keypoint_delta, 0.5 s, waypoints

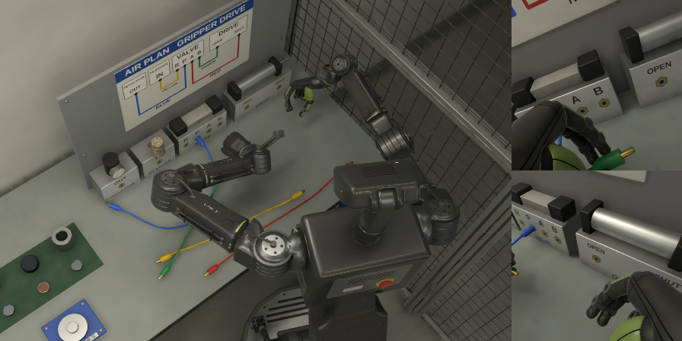R 242 1741 1178, -19 81 -56, -80 20 56, 30, tips 15 25 124, 24 70 125, 6 70 125, -10 40 66, -21 39 59. L 66 1775 1047, 9 95 29, 73 13 -67, 11, tips 15 -32 124, 24 -59 125, 6 -58 125, -10 -43 56, -22 -42 51. Base. Camera 1856, 6 88 48, 100 -6 0

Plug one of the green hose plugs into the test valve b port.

R501500500503499498495501503t500500500i500500500m500500500r500500499l500500500 L499506508495495518503501493t502489497i499506498m500505498r500500500l500500500 B500500500
